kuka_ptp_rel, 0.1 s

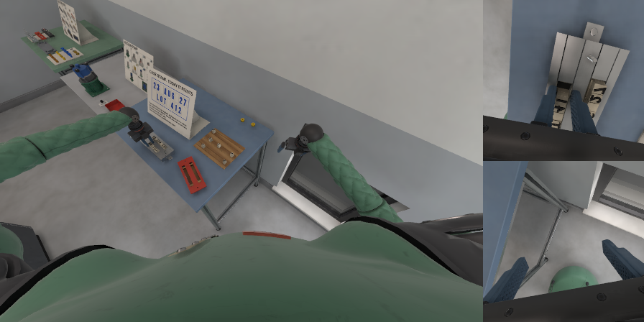R joints 0 39 -14 126 35 -93 44, 584 -309 107, 28 8 -96, -18 -98 -13, 110. L joints 59 57 -84 85 74 -68 -106, 776 479 37, 0 0 -100, 69 -72 0, 22. Torso joints 913. Base. Camera 131 -5 798, 52 -5 -85, -10 -99 0

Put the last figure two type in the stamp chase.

L: PTP_REL {A1 0.21, A2 0.17, A3 0.12, A4 0.32, A5 0.08, A6 -0.33, A7 0.07}
